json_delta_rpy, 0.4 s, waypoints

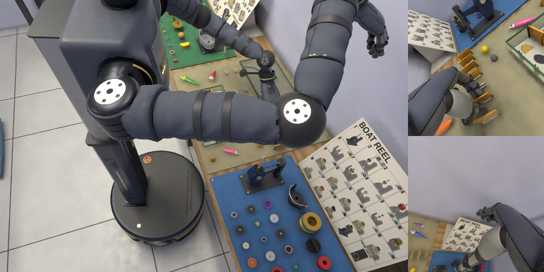R 592 -9 1304, 0 0 -100, 100 0 0, 96, tips 15 -12 123, 21 106 124, 4 106 125, -13 107 122, -28 104 102. L 503 173 801, 0 1 -100, -32 95 1, 12, tips 16 -33 125, 23 -60 125, 7 -61 125, -10 -41 66, -22 -39 59. Base. Camera 225 -563 1764, 2 53 -85, 100 1 3

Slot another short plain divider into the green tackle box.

{"right": {"position": {"x": -0.1, "y": 0.1, "z": 0.0}}, "left": {"position": {"x": 0.3, "y": 0.0, "z": -1.2}, "rotation": {"roll": 0.0, "pitch": -0.1, "yaw": 0.0}, "grip": 0.03, "thumb": {"thumb_x": -1.0, "thumb_y": -6.0, "thumb_z": 0.0}, "index": {"index_x": 0.0, "index_y": 4.0, "index_z": 0.0}, "middle": {"middle_x": -1.0, "middle_y": 5.0, "middle_z": 0.0}, "ring": {"ring_x": 0.0, "ring_y": 0.4, "ring_z": -0.5}, "little": {"little_x": 0.3, "little_y": -0.3, "little_z": 0.0}}, "base": {"forward": -0.1, "left": 0.0, "turn_left": 0.0}}
